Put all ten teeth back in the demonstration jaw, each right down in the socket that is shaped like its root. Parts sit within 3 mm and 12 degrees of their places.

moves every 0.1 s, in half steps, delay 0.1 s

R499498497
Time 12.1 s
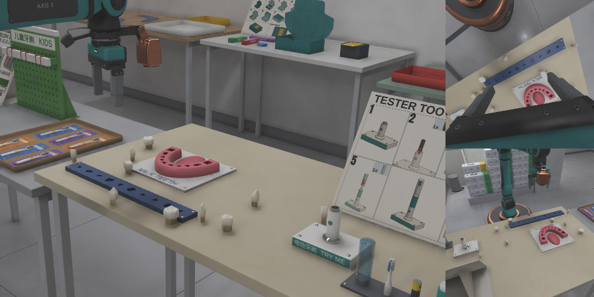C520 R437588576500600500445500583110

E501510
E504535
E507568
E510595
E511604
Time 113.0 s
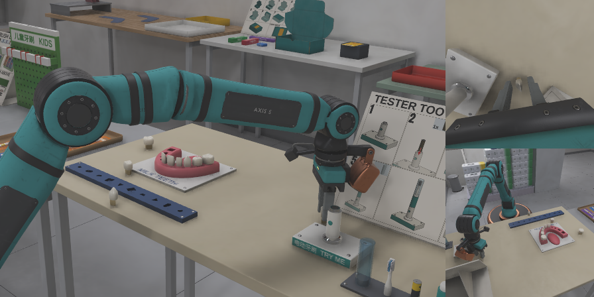C520 R564644544500600500494500600033

hold
R498498500500500500496
hold
R496498500500500500496
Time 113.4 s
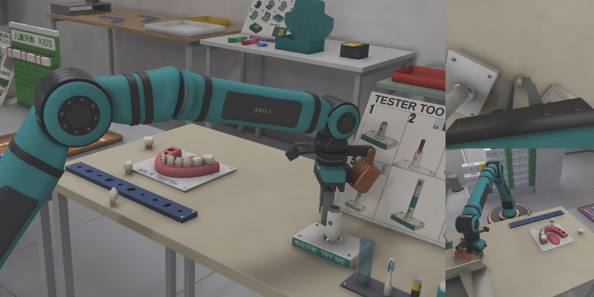C520 R564644544499600500496500600025

hold
R498496500500500500496
hold
R498496500500500500496
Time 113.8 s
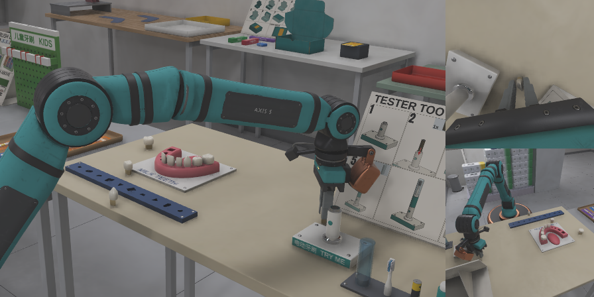C520 R564644544499600500496500600017

hold
R498498500500500500497
hold
R498498500500500500497
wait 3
R498486500
R498472500
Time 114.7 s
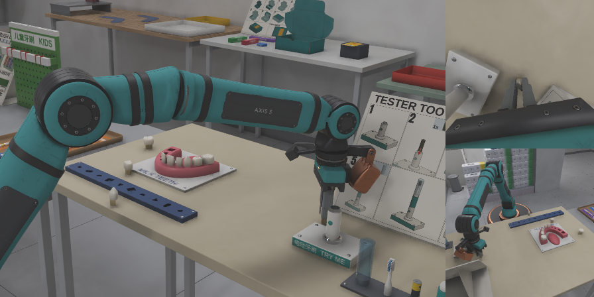C520 R564644544499600500496500600011

R498448500
R496430502
R490420506500496500500
R479420513500490500500
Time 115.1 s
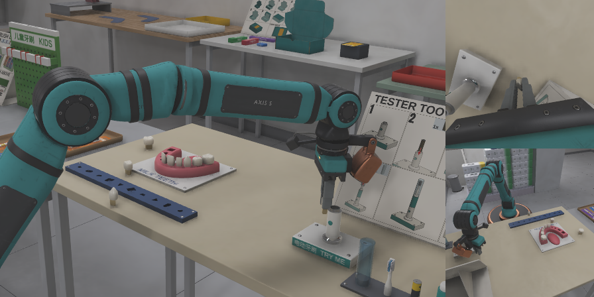C520 R564636544499600500496500600011

R463428524498482500500
R448440537498474500500
R436460547500468500500
R427476551500464500500
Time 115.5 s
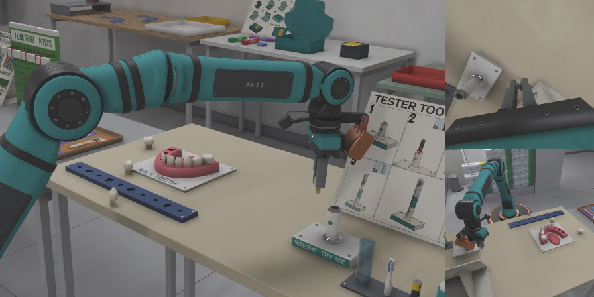C520 R559625548499600500486500599011

R419492557500460500500
R413496559500460500500
R411496558500458500500
R414496557500460500500
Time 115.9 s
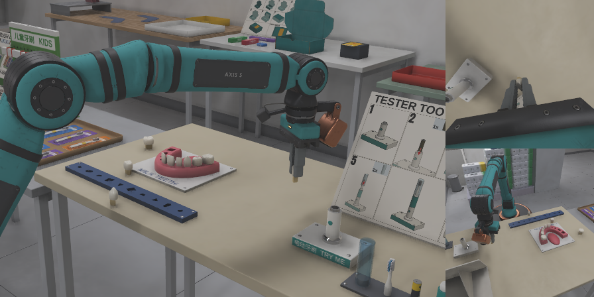C520 R546624557499600499465501594011

R416496556500458500500
R419496557502460501500
R417498555502460501500
R418498554502460501500
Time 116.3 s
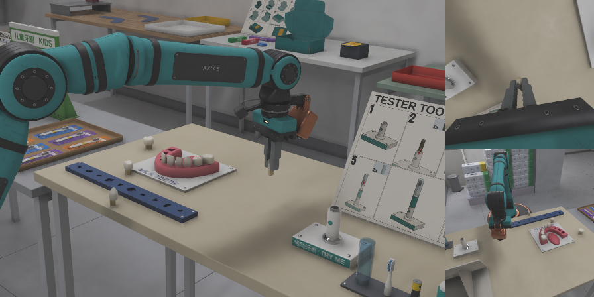C520 R533623566500600499444501583011

R416500555500458500500
R418498557500458500500
R416498559500460500500
R419498560501460501500
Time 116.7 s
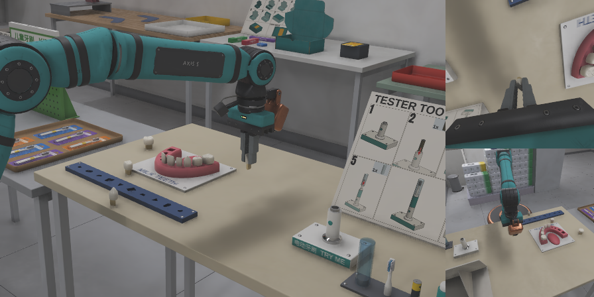C520 R520624576500600499426501568011

R417498557501460502500
R416498555501458502500
R415498556500458500500
R416500558500460500500
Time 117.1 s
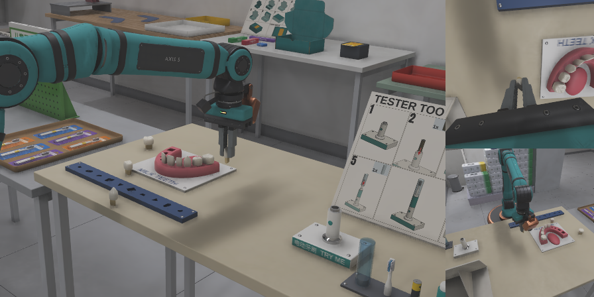C520 R506624585500600499413500549011

R416496560500460500500
R415494559501460502500
R417494556501458502500
R417496554501458502500
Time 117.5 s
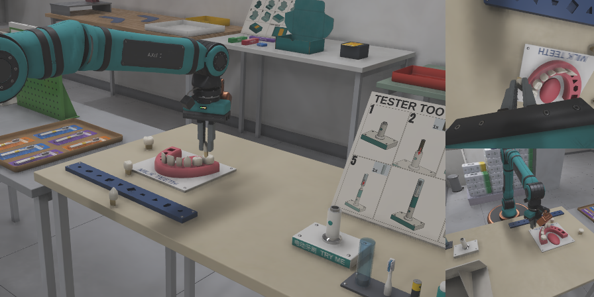C520 R493624595500600499404501528011

R417498555500458500500
R417500555502460500500
R417500556502460500500
R418500555502460502500
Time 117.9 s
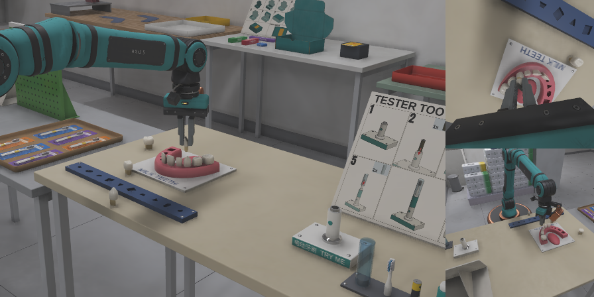C520 R480624604501600499400501505011

R423498552500462502500
R428500548500466502500
R444508537500474500500
R460518525500480500500
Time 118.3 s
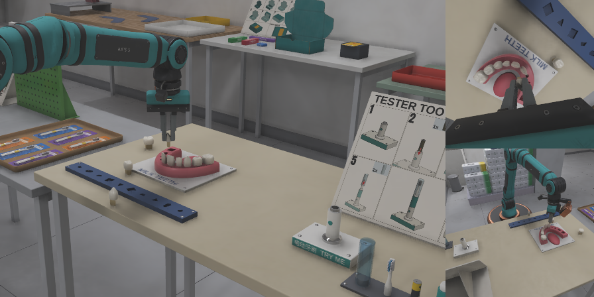C520 R467624613500600499401500484011

R478528512
R489536504
R496536499
R498530498
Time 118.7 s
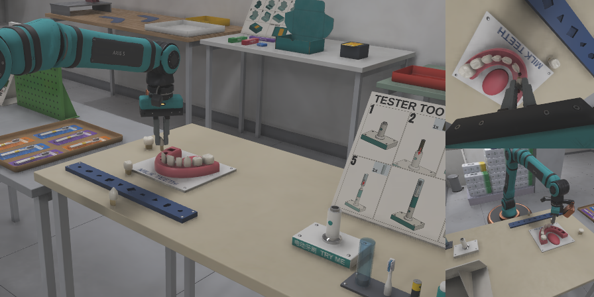C520 R464629616501600499402500478011

R498518498502500500500
hold
hold
hold
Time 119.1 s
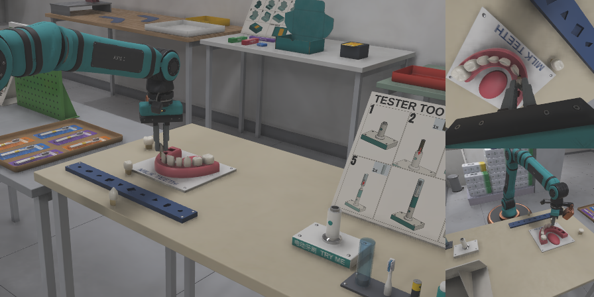C520 R463633616500600499403500478011

hold
hold
R501496496
R501496494
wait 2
R500498498
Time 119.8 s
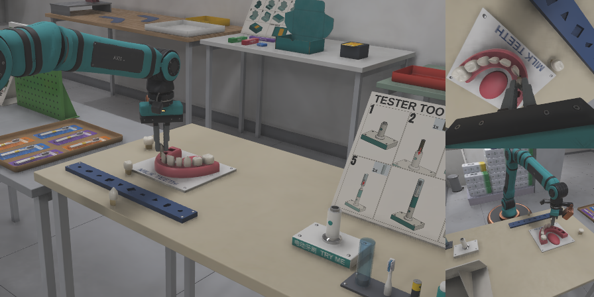C520 R464633615500600499403500478011

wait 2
R500498498
R500500498
R500502500
R500504500
R500506498
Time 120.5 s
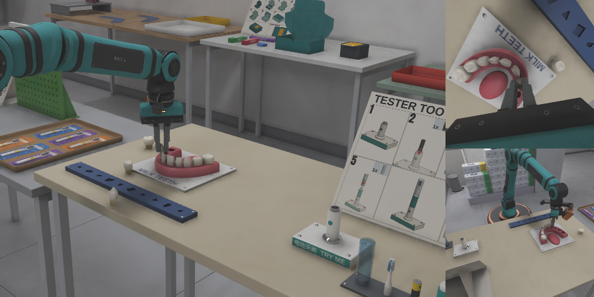C520 R464633615500600499403500478011

R500506498
R500506498502500502500
R498506498
R498506498
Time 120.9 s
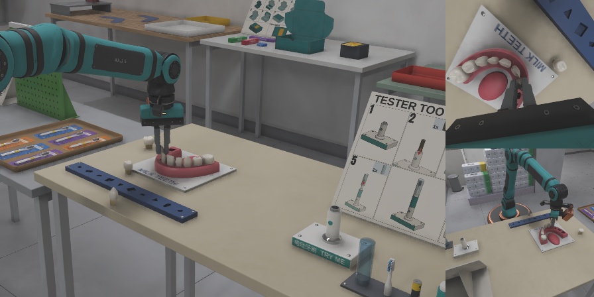C520 R464635616500600499403500478011

R500504498
R500504498
R500504498
R500506498
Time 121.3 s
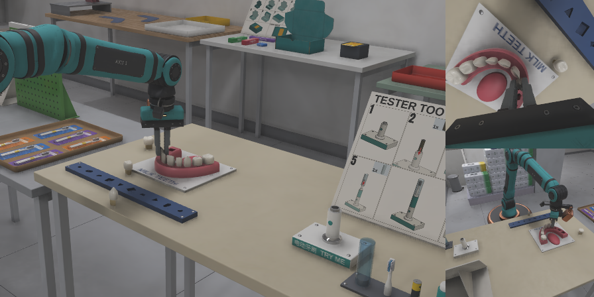C520 R464636616499600500403499478011

R500506498
R500508498
R501506496
R501506496500500498500
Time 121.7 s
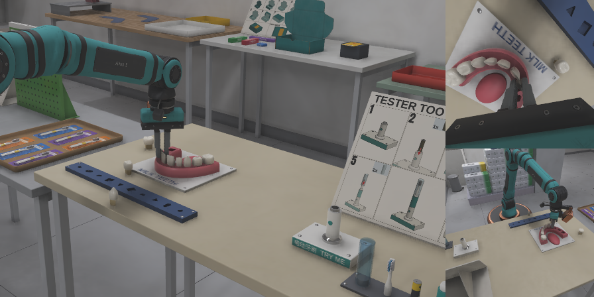C520 R464638616499600500403499478011

R501506496
R501506496
R500506498
R500504498
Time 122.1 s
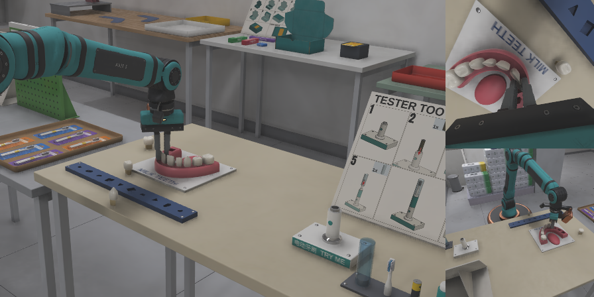C520 R464639615500600500402500478011

R500496498
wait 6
R500496498500500500509
hold
hold
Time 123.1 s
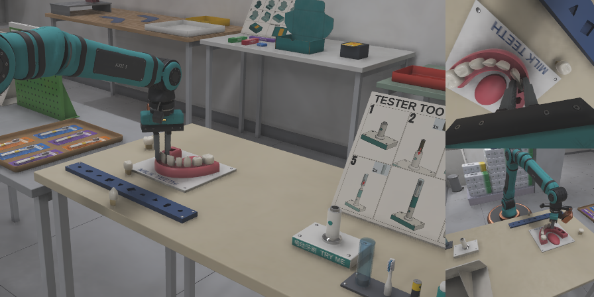C520 R464639615499600500402499478020

hold
R498494498
R498486498
R499474496
R499460496
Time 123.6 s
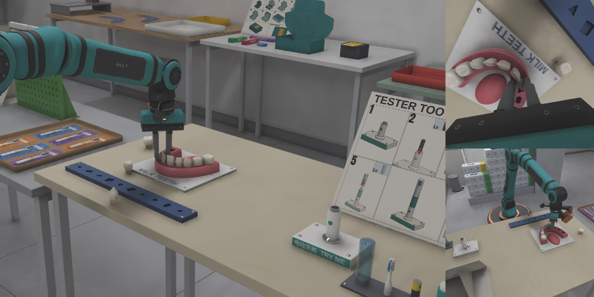C520 R464638616500600500402499478020

R499450496
R500450498
R500458498
R500472498
